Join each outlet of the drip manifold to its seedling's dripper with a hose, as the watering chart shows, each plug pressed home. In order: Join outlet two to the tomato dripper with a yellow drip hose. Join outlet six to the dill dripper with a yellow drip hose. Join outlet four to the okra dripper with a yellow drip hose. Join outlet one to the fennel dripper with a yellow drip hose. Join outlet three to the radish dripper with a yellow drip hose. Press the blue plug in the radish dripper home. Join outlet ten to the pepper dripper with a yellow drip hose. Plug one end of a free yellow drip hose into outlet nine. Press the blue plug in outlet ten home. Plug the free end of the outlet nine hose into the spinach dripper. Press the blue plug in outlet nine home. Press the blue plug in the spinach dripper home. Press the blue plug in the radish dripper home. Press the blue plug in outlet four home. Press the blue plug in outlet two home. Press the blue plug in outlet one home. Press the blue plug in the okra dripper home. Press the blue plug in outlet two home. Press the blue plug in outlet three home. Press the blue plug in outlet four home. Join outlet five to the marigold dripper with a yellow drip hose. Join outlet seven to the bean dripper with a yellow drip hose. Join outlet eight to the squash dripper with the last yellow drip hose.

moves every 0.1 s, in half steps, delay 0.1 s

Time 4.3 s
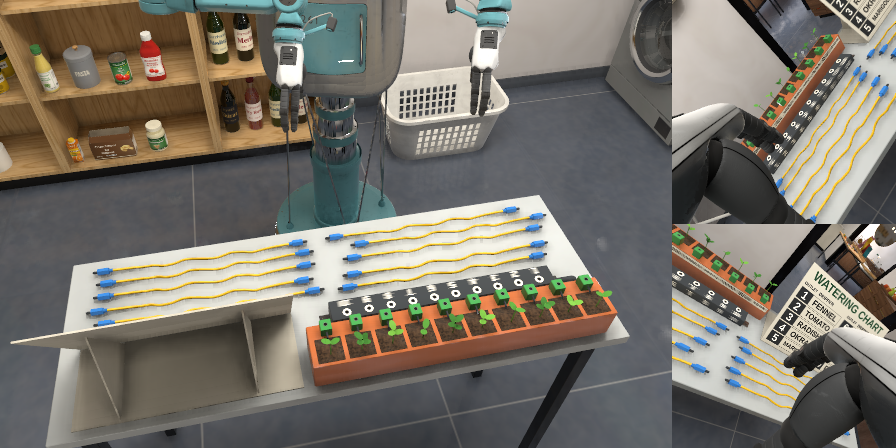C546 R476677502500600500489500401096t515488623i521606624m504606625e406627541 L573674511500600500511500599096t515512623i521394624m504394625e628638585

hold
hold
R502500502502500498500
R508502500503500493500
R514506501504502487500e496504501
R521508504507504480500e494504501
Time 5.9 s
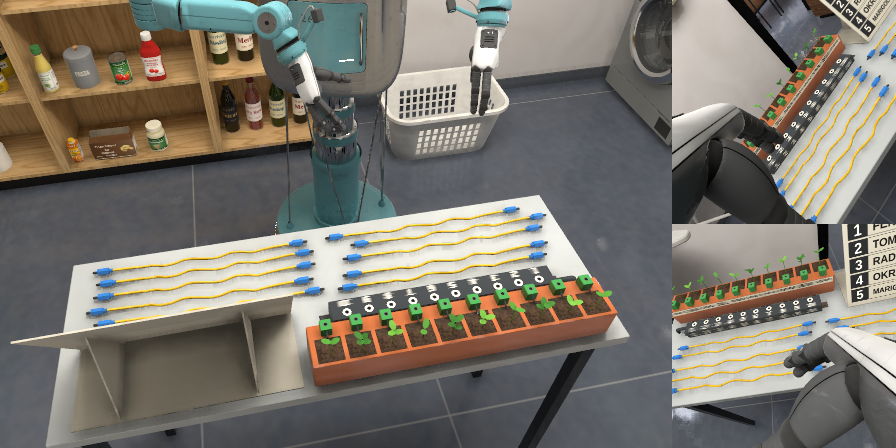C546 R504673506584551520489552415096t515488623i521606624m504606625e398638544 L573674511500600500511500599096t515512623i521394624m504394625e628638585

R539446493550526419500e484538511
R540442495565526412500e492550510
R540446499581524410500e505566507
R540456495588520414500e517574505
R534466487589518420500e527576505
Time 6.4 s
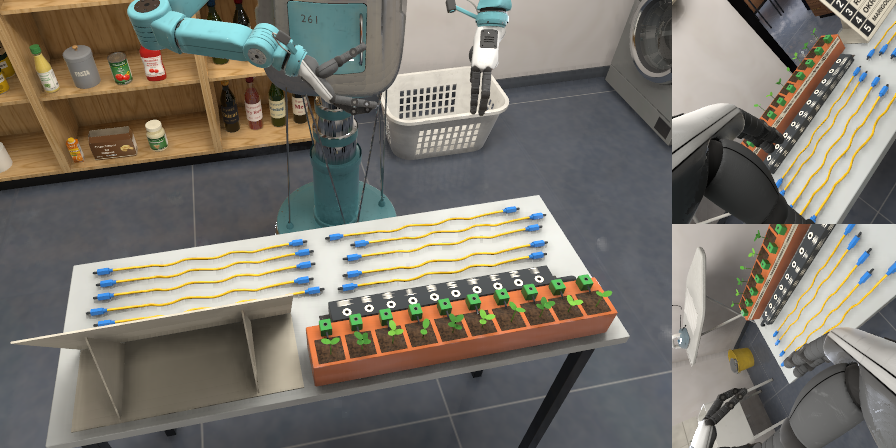C546 R515656503594467502531587462096t515488623i521606624m504606625e398653546 L573674511500600500511500599096t515512623i521394624m504394625e628638585

R521480474590520426500e530580509
R506490458592524428500e531582514
R484498436597532421500e531582523
R449506414600544416500e526578530
R411514407594554417500e515570536
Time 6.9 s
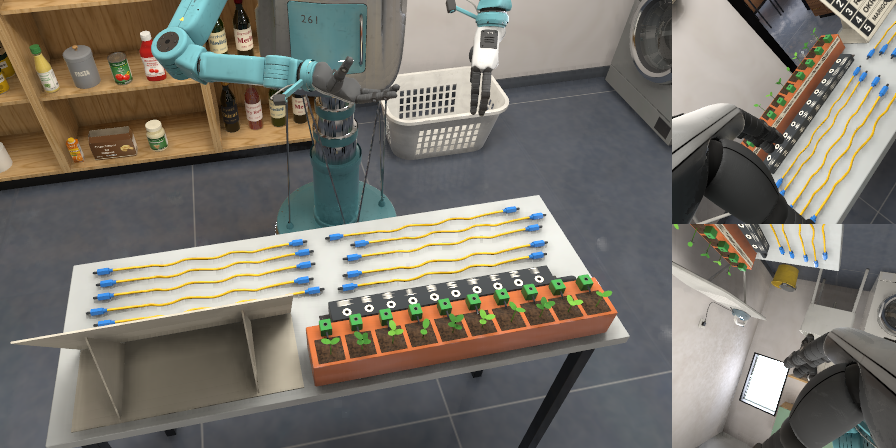C546 R511652486544439434586550511096t515488623i521606624m504606625e406674551 L573674511500600500511500599096t515512623i521394624m504394625e628638585

R384528414586560425500e507562539
R369544431577560431500e503554540
R365566452573560435500e501548540
R367582474570560438500e501544540
R371588494565560443500e501538538
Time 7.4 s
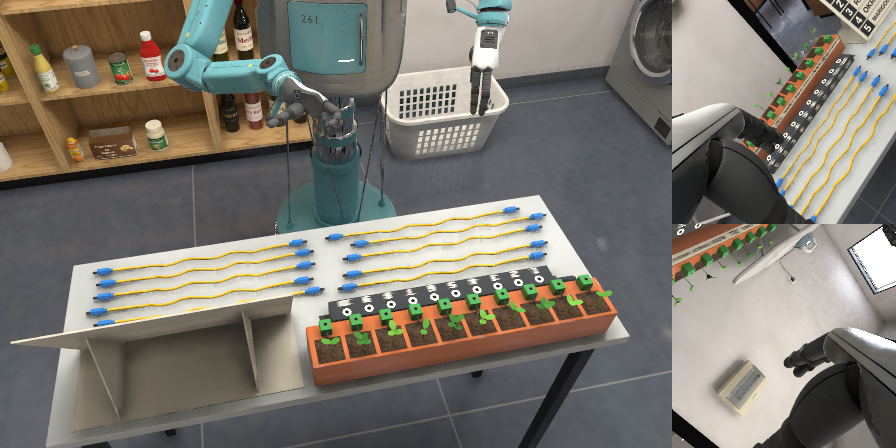C546 R470672469466506406593487465096t515488623i521606624m504606625e407688561 L573674511500600500511500599096t515512623i521394624m504394625e628638585

R374586513558558450500e497532537
R377578529551558456500e494526534
R383566540544558461500e491522530
R389552549536558467500e491516526
R397542556529558472500e490512524
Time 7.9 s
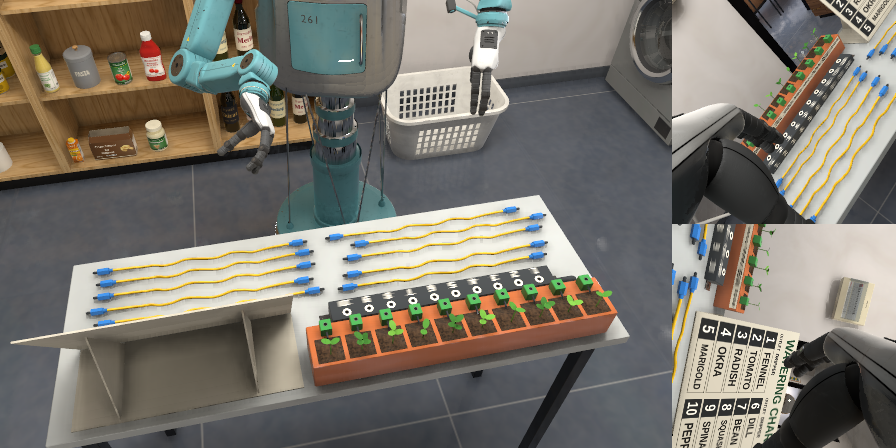C546 R438693481439558447554482418096t515488623i521606624m504606625e405694570 L573674511500600500511500599096t515512623i521394624m504394625e628638585

R408534560524554475500e490510522
R420528560522550478500e492508520
R430524560519546482500e491506518
R440520558515542485500e491504516
R449514554514538487500e492504514
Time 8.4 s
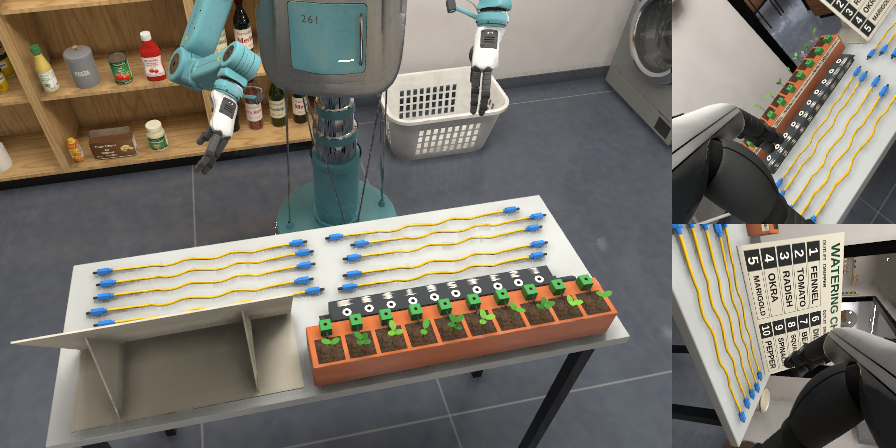C546 R420701497438576483515491402096t515488623i521606624m504606625e402697577 L573674511500600500511500599096t515512623i521394624m504394625e628638585

R458510549512534490500e496502509
R467508541509528492500e495502507
R476506533507522495500e497502507
R482504524506516497500e499500504
R489502516504510497500e498500502
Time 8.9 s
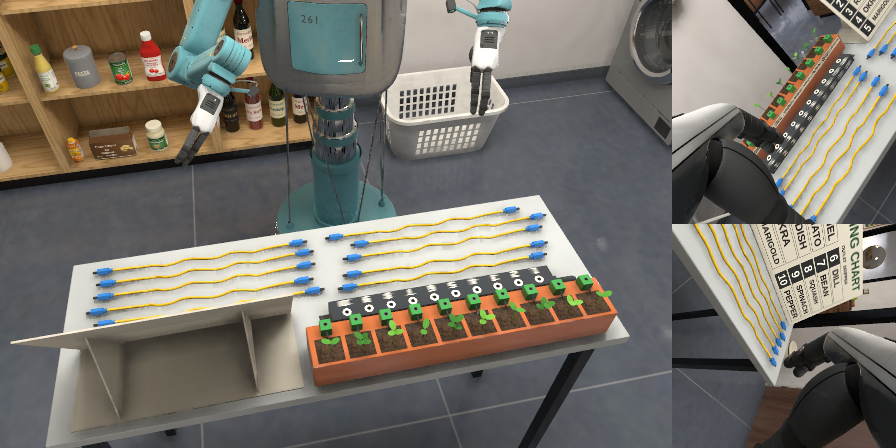C546 R412704509442582504491499400096t515488623i521606624m504606625e400698580 L573674511500600500511500599096t515512623i521394624m504394625e628638585

R493500507502506500500
hold
hold
hold
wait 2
L499504496502500498500
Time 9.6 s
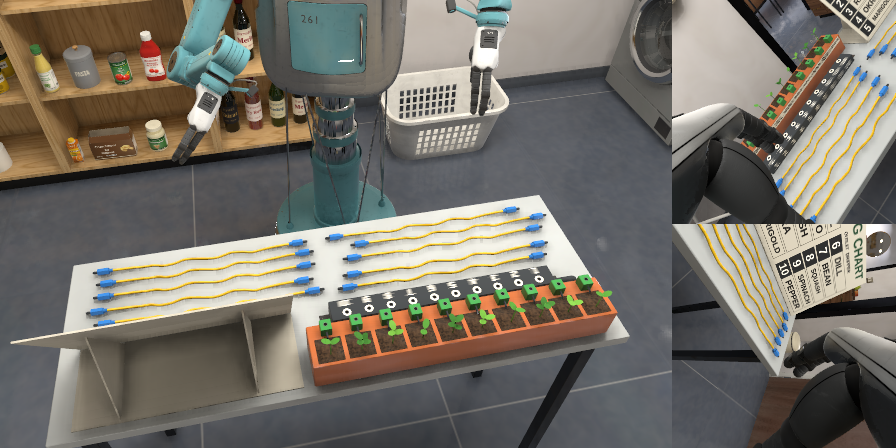C546 R411704510443582506489500401096t515488623i521606624m504606625e400698580 L573674511500600500511500599096t515512623i521394624m504394625e628638585

L496508491505498493500
L491510485506498491500
L488514482508498488500
L486518478509498484500
L479520473509498482500
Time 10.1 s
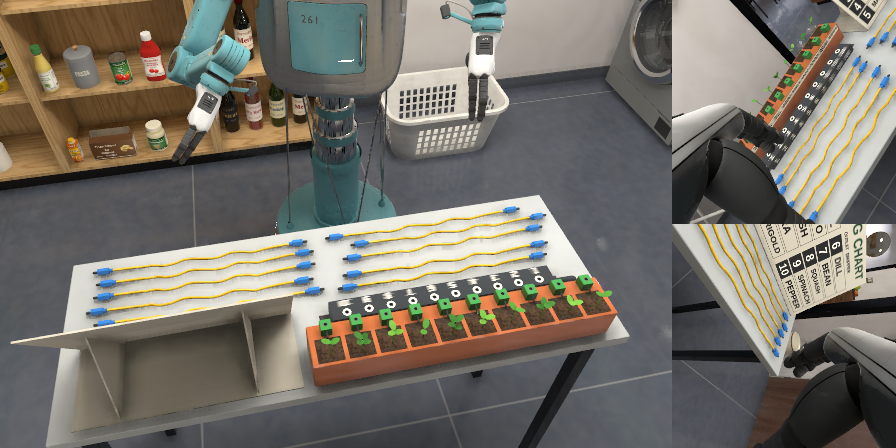C546 R411704510443582506489500401096t515488623i521606624m504606625e400698579 L571677507510599506509493599096t515512623i521394624m504394625e626632574

L472524471508498478500
L466526470508498476500
L458530469506498477500
L449532469503498475500
L442534470499500476500e428494408
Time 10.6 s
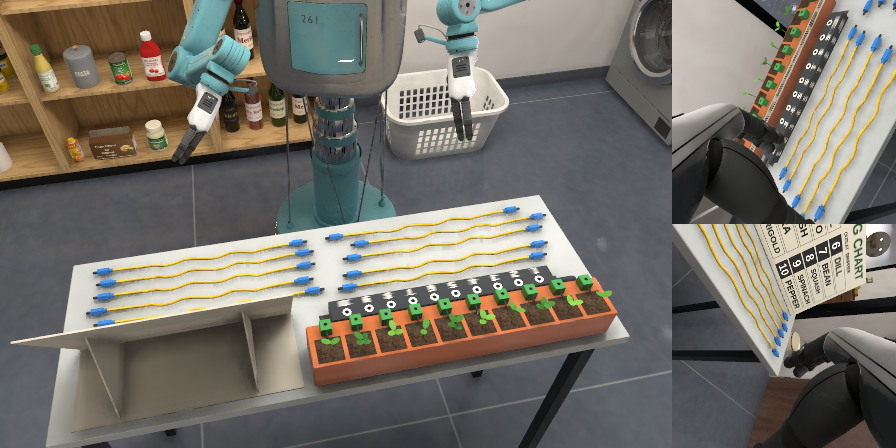C546 R411704510443582506489500401096t515488623i521606624m504606625e400698579 L561685500531594513504485599096t515512623i521394624m504394625e612625551

L434536474498502476500
L427538481496504478500
L422538486494504481500
L419538491493504483500
L418538497491506483500
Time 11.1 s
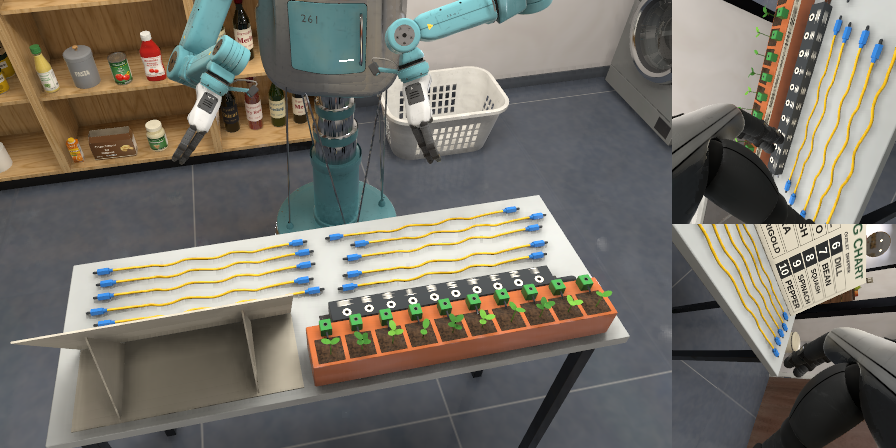C546 R411704510443582506489500401096t515488623i521606624m504606625e400697580 L542694495549587509504488599096t515512623i521394624m504394625e588627531

L419534503490506488500
L422530509488506492500
L429528511489508494500
L439524511491506496500
L449518512493504497500
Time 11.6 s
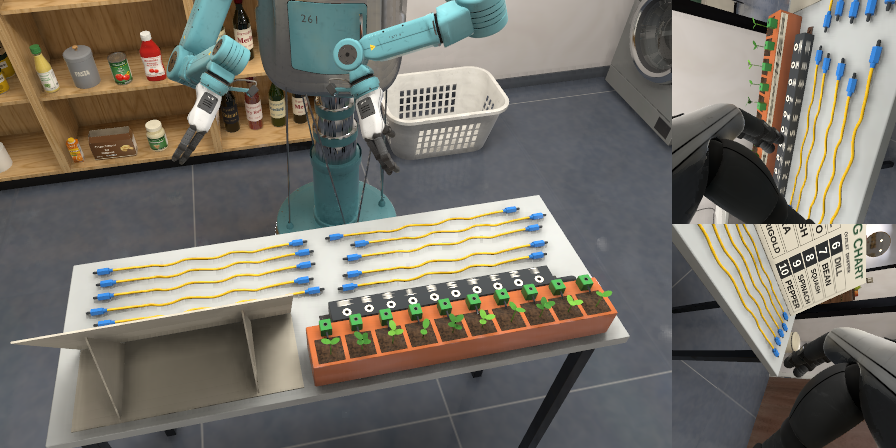C546 R411704510443582506489500401096t515488623i521606624m504606625e400697580 L523702496556583498509497600096t515512623i521394624m504394625e566634523

L459514512494504499500
L475508509496504499500
L489504504
hold
hold
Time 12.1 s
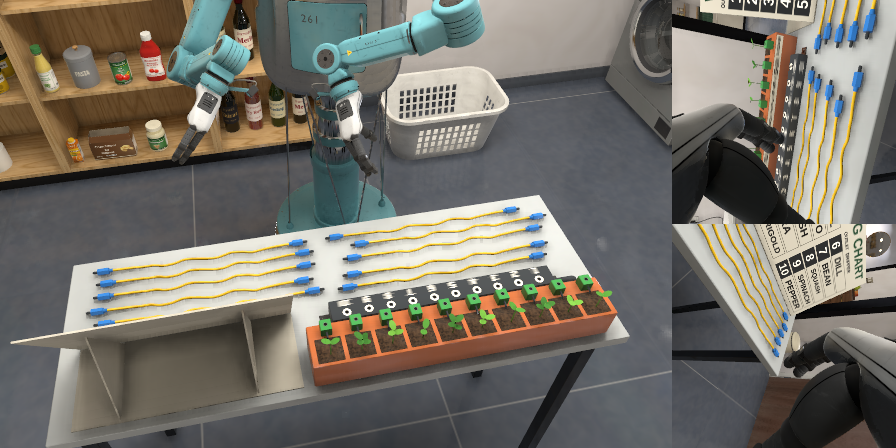C546 R411704510443582506489500401096t515488623i521606624m504606625e400697580 L517704498557582494511500599096t515512623i521394624m504394625e560636522

L500500500
Ri499500500m500495500
Ri497500500m500471496
Ri496500500m501446477
Ri495500500m502447460
Rm502468455
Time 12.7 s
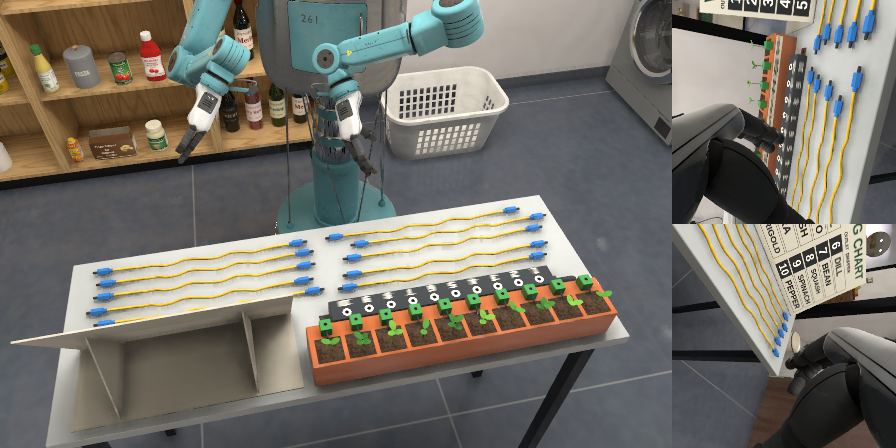C546 R411704510443582506489500401074t515488623i516605624m505549595e400697580 L517704498557582494511500599096t515512623i521394624m504394625e560636522

Rm501489470
Rm500499489
Rm500499496
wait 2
Li499500500m500513500
Li496500500m500539491
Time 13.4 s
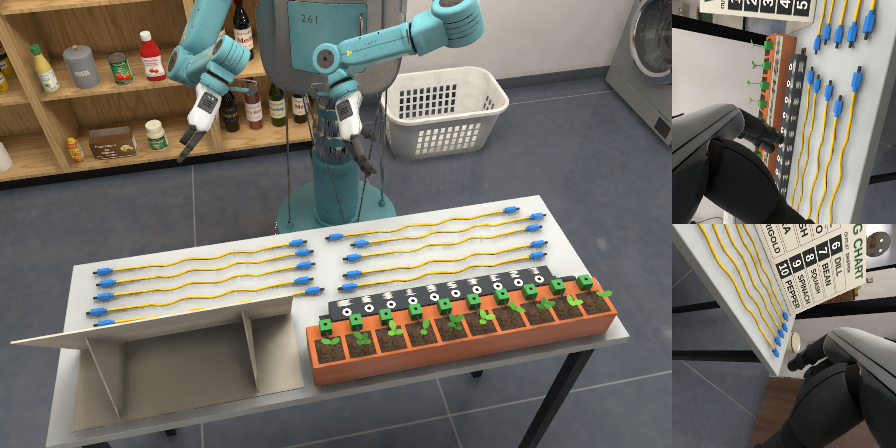C546 R411704510443582506489500401072t515488623i515605624m506543574e400697580 L517704498557582494511500599096t515512623i521394624m504401625e560636522

Li495500500m501557468
Li495500500m502547454
Lm502524459
Lm501506478
hold
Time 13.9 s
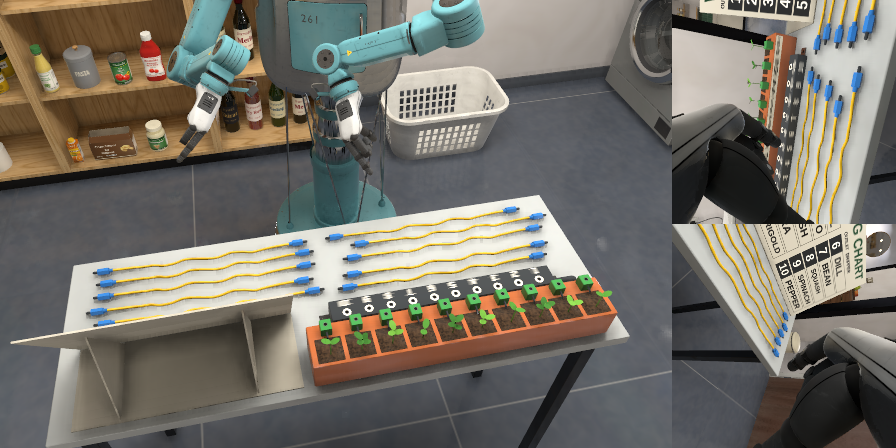C546 R411704510443582506489500401072t515488623i515605624m506543574e400697580 L517704498557582494511500599072t515512623i515395624m506456575e560636522

hold
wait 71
B503503503
B510510508
B519518514
B526526520
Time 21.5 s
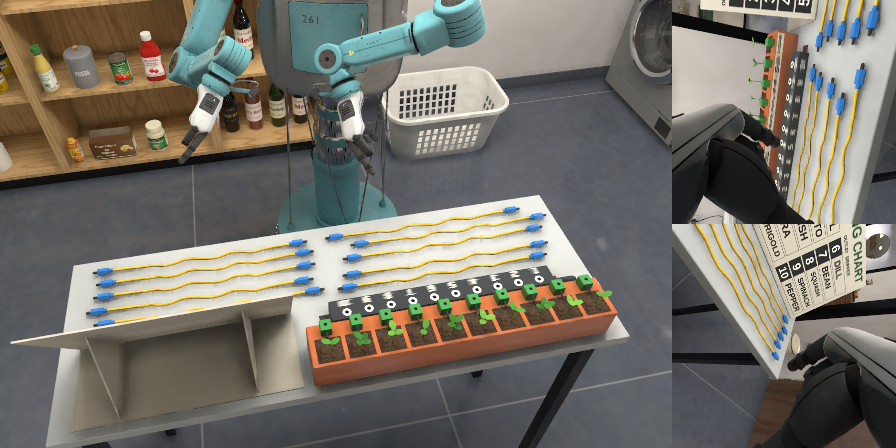C546 R417704504443582505491500400072t515488623i515605624m506543574e405697573 L523704494557582495509500600072t515512623i515395624m506457575e565636519

R504502497 B533532526
B538538531
B542542534
B544545535
B544545536
